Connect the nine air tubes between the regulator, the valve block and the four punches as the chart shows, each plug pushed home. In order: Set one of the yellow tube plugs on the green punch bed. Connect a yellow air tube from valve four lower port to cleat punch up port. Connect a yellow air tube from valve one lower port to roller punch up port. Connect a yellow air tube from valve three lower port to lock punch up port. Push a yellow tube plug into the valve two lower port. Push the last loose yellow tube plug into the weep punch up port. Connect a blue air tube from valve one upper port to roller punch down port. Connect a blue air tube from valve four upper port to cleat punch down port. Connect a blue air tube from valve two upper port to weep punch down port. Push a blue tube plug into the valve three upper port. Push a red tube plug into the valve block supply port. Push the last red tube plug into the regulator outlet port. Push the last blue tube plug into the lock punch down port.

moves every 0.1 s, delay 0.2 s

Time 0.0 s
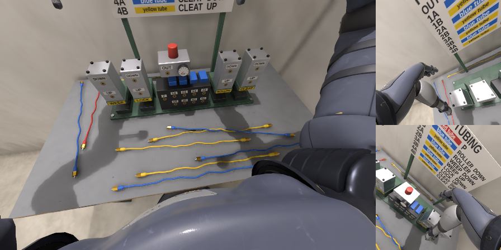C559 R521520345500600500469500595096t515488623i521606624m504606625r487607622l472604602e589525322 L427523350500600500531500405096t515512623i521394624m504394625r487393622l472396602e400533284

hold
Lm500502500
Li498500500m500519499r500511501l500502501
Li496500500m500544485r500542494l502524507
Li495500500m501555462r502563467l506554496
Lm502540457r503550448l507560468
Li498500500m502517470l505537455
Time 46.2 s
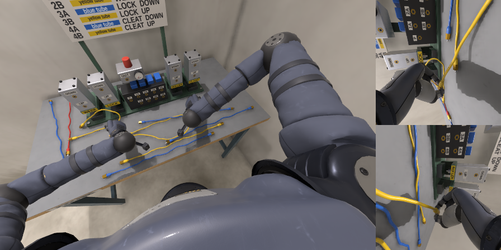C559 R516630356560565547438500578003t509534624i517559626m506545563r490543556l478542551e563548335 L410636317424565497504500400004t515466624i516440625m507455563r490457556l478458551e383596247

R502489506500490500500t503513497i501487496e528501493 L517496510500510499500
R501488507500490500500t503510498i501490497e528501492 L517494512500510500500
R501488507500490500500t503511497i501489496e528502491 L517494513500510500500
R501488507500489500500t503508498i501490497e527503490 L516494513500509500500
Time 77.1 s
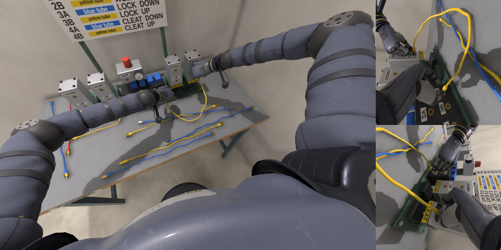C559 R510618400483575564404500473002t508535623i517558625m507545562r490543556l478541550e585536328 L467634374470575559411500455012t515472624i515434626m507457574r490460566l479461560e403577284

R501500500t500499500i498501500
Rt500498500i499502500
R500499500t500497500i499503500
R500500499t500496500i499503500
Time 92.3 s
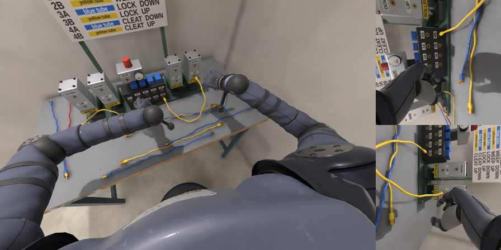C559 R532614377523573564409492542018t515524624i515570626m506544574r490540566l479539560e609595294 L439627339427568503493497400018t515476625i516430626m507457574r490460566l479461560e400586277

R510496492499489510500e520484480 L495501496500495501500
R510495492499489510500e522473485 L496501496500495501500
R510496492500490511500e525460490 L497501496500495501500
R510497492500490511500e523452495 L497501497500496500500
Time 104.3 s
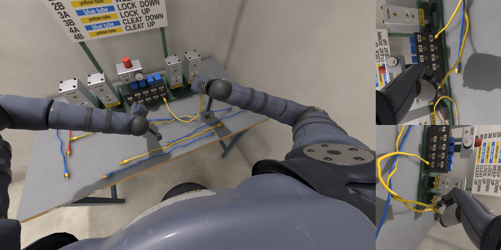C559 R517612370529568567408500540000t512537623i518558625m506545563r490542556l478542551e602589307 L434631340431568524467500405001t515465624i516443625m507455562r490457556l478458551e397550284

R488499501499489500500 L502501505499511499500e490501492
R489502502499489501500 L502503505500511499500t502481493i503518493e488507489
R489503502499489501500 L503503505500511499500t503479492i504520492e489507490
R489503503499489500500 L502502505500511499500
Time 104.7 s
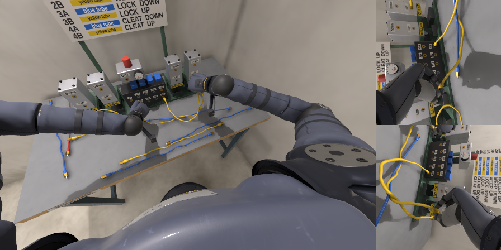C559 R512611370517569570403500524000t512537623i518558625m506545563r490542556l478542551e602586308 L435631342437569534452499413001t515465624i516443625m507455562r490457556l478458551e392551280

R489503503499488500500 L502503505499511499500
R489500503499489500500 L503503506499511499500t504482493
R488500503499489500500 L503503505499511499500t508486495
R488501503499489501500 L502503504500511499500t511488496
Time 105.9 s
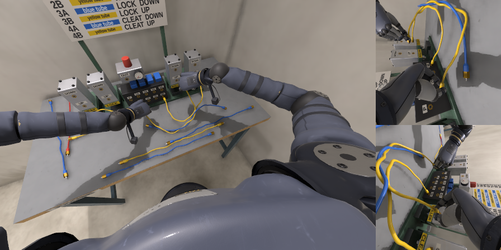C559 R495614374481573566404500473000t512537623i518558625m506545563r490542556l478542551e598580315 L440635350463572559415500447001t522465625i516443625m507455562r490457556l478458551e383553271

R490505510499493500500 L499507511500507499500
R491506514500496500500 L496509514500504499500
R492504515500498500500 L495506515t499486495i502514495
R494504513 L495504513
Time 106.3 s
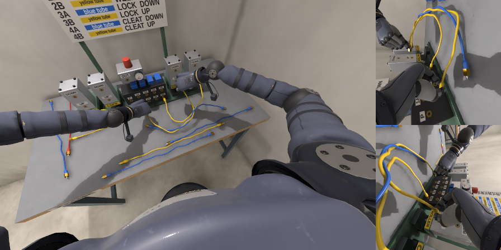C559 R490616377473573562408499461000t512537623i518558625m506545563r490542556l478542551e593580318 L440638355472573562409500459001t520464624i516442625m507455562r490457556l478458551e383554271

R496502507 L497502507
R499501502 L499501502
hold
Lt498486495
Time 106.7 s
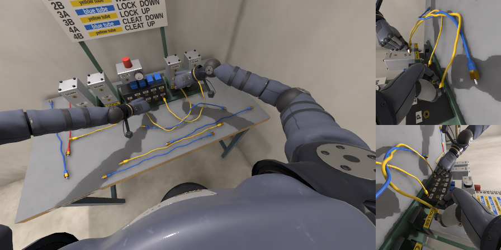C559 R488618381472573562409499459000t512537623i518558625m506545563r490542556l478542551e589582320 L438640359473573562409500459001t519464624i516442625m507455562r490457556l478458551e385556273

hold
R500500501500501500500 L499499500500501501500
R499499501500502500500
R499499501500504500500 L499498502499502500500
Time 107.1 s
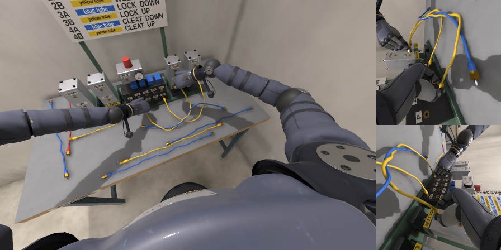C559 R488618381472573562408499460000t512537623i518558625m506545563r490542556l478542551e589582321 L438640359473573563409500459001t517464624i516442625m507455562r490457556l478458551e385557273

R499499502499505499500 L498498502499504499500
R499498503499505499500 L497498503499505499500
R498498504499506500500 L496498503499505500500
R499499504499506500500 L497497504499505500500
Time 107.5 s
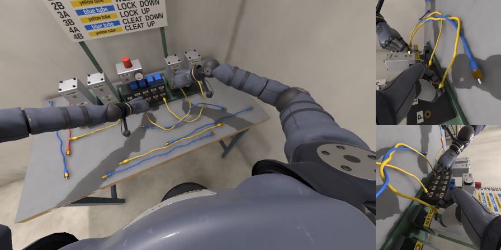C559 R487618382476574563406500465000t512537623i518558625m506545563r490542556l478542551e588581321 L437639360475574563407500464001t517464624i516442625m507455562r490457556l478458551e385555273

R500500503499506500500 L498497503499504500500t500487496
R500500502500505500500 L499498502500504500500
R499500502500504499500 L499498502500503500500
hold
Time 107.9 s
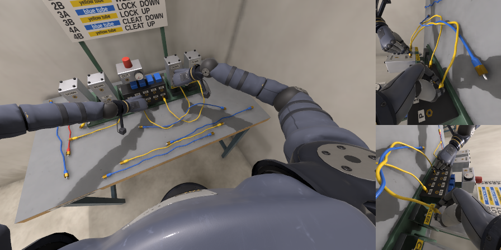C559 R487618384482575564404499474000t512537623i518558625m506545563r490542556l478542551e587581321 L436638361480575564405500470001t517465624i516442625m507455562r490457556l478458551e385553274

Lt499488496
hold
hold
R501499501 L499500500
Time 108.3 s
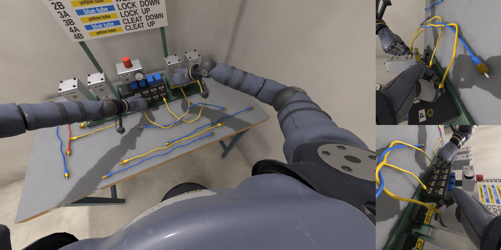C559 R487618385484575564403500476000t512537623i518558625m506545563r490542556l478542551e586582322 L436638362481575564404500472001t517465624i516442625m507455562r490457556l478458551e385553274

hold
R500499502 L498500501
R499499502 L499500502
R499499503 L499500503
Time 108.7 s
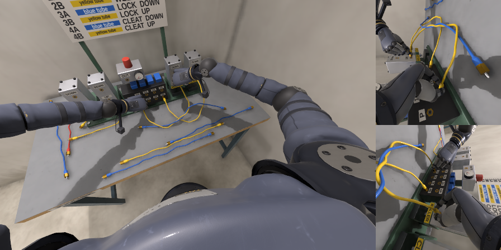C559 R487617385484575564403500476000t512537623i518558625m506545563r490542556l478542551e586581322 L436638362481575564404500472001t516465624i516442625m507455562r490457556l478458551e385553274

R499500503 L499501504
R499500503 L499501504
R499500504 L499501505
R499500505 L497501505
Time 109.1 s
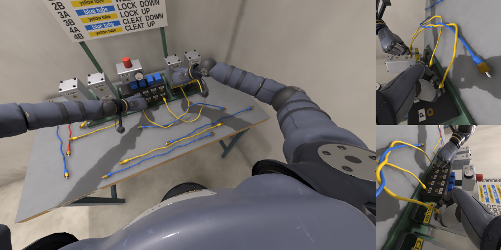C558 R487617386484575564403500476000t512537623i518558625m506545563r490542556l478542551e585581323 L436638363481575564404500472001t516465624i516442625m507455562r490457556l478458551e385553274

R499501506 L496501506
R499501507 L495501506
R499501508t506521492r500501500 L495501507t497488496
hold
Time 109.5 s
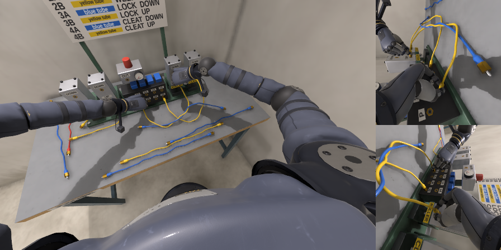C558 R486617387484575564403500476000t512537624i518558625m506545563r490542556l478542551e584582323 L435638364481575564404500472001t517465624i516442625m507455562r490457556l478458551e386553275

hold
Lt497487496i503515494
R499501507 L496501507
R499501509 L495502509
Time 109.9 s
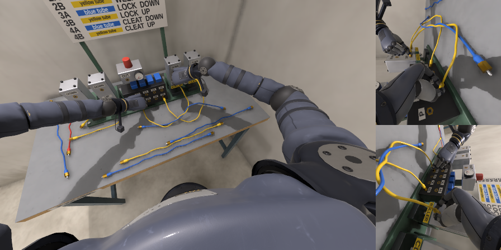C558 R486617387484575564403500476000t513537624i518558625m506545563r490543556l478542551e584582324 L435638364482575564404500472001t517465624i516442625m507455562r490457556l478458551e386554276

R498501510 L495502511
R497501511 L494501512t496485495i502515494
Rt504521492i501480492
L494501511t495484494i502516493
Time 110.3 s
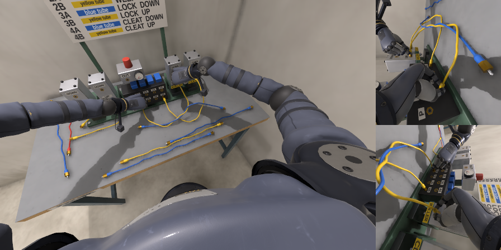C558 R486617388484575564403500476000t513537624i518558625m506545563r490543556l478542551e583582325 L434638365482575564404500473001t518465624i517443625m507455562r490457556l478458551e386554276

hold
hold
Rt505520493i503482493 Lt495483494i502519492
R500501510t505519493i503483493 L495502509t496481493i503521491
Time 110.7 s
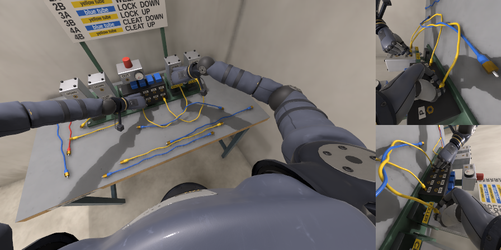C558 R485617388484575564403500476000t512536624i516558625m506545563r490543556l478542551e583582325 L434638366482575564404500472001t518464624i517442625m507455562r490457556l478458551e386554277

R500501511 L494502510t496480492i504522490
R500500512i503484494 L494502511
R500500512t504519493 L493502513
R500500512t503520493i502483493 L493502513
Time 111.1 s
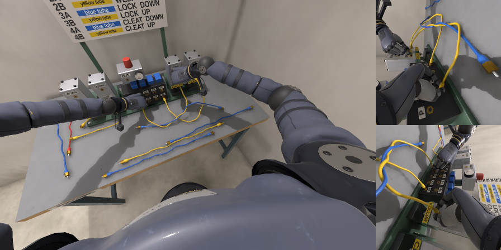C558 R485617389484576564403500475000t513536624i516558625m506545563r490543556l478542551e582582325 L434638366482575564404500473000t518464624i516443625m507455562r490457556l478458551e386554277

Lt500479491i504521491
hold
hold
R500500513 Lt498478491i504522490
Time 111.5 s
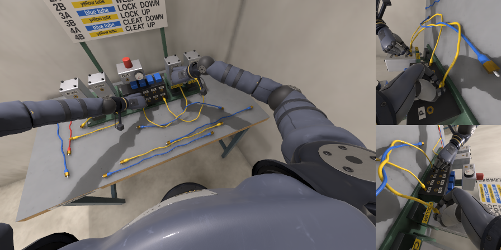C558 R485617389484576563403500475000t512536624i516558625m506545563r490543556l478542551e582582325 L434638367482575564404500473000t519464624i516442625m507455562r490457556l478458551e387554278

Rt505519493 L493503512t498477491i504523490
R500500514 L492503512
R500501515 L492504513
R500501516 L491505514
Rt504521493i503482493 Lt497480491i502522490
R499501516 Lt496481492i501521491
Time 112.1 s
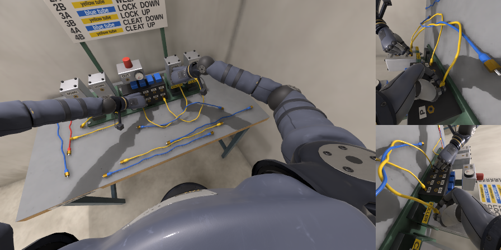C558 R485617389484576563403500475000t513536624i516558625m506545563r490543556l478542551e582582326 L434638367482575564404500473000t521463624i518442625m507455562r490457556l478458551e387554278

hold
hold
R500501513t504519493i503483494 L493503512t498479492i504522491
R500501510 L495503509
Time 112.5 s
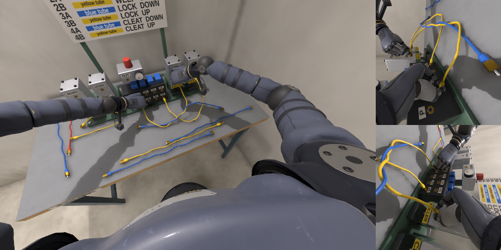C558 R485617389484576563403500475000t513536624i516557625m506545563r490543556l478542551e581582326 L434638367483575564404500473000t520463623i516442625m507455562r490457556l478458551e387554278

R500501507t504517494i502485494 L498503506
R500501504t503516494i501486494 L500502504
R500501501t503515495i501487495 L502502502t498481492i503520491
R500500498t504514495i502488496e504497500 L503501499t498481493i503518493
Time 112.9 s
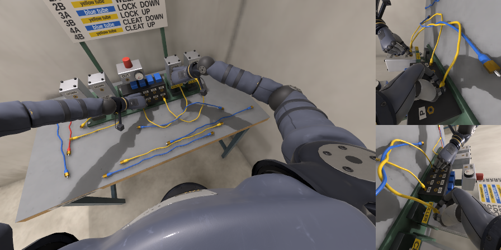C558 R485617388484575564403500476000t513536624i517558625m506545563r490543556l478542551e583582324 L434638366482575564404500473000t520464624i517443625m507455562r490457556l478458551e387554277

R500499497t505517494i503486495 L504500497t498482493i502516493
R501499495 L505501496
R501499493t505516495 L505500494t498483494i501515494
R501500492i501486495 L506499493
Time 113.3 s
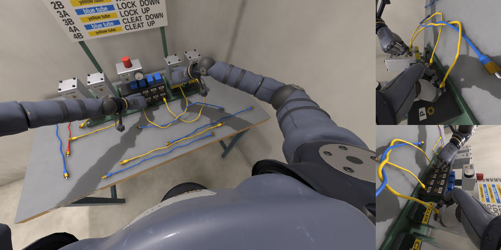C559 R486617386484575564403500476001t512536624i517558625m506545563r490543556l478542551e585580323 L435638364481574564404499472000t519464624i517443625m507455562r490457556l478458551e386553274

hold
Rt506514495i501487495 Lt501483494i502514495
Rt506513496i501488495
Rt506511497i501489496 Lt502484494i502513495
